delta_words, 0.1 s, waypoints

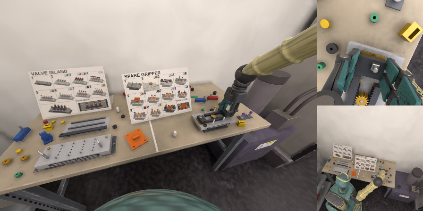R 404 423 473, 0 100 0, 24 0 -97, 48. Base. Camera 503, 0 63 78, 100 0 0

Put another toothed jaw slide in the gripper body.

R right 0 tipaway 0 open 10 B500500500
